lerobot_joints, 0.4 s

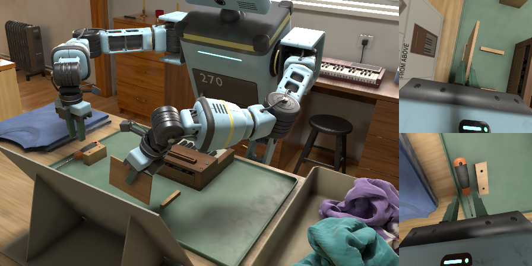R joints 113 45 -91 87 90 -89 -138, 553 -285 91, -6 0 -100, 0 100 0, 32. L joints 103 14 -73 56 94 -74 -54, 651 29 100, 5 -50 -87, -100 0 -5, 4. Torso joints 417. Base. Camera 1267 585 649, -77 -45 -44, -53 85 5
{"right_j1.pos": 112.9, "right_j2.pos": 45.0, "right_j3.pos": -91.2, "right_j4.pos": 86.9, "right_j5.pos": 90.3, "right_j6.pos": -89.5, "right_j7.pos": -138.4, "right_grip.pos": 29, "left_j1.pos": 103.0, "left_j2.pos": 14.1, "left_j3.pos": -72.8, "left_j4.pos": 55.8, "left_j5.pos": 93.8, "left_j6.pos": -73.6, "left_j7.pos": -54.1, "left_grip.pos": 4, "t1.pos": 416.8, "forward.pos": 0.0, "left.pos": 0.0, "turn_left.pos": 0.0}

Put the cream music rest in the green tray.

{"right_j1.pos": 112.9, "right_j2.pos": 45.1, "right_j3.pos": -91.1, "right_j4.pos": 86.9, "right_j5.pos": 90.3, "right_j6.pos": -89.5, "right_j7.pos": -138.4, "right_grip.pos": 29, "left_j1.pos": 101.2, "left_j2.pos": 13.8, "left_j3.pos": -72.8, "left_j4.pos": 55.0, "left_j5.pos": 92.7, "left_j6.pos": -71.6, "left_j7.pos": -55.6, "left_grip.pos": 0, "t1.pos": 417.0, "forward.pos": -0.1, "left.pos": 0.0, "turn_left.pos": 0.0}
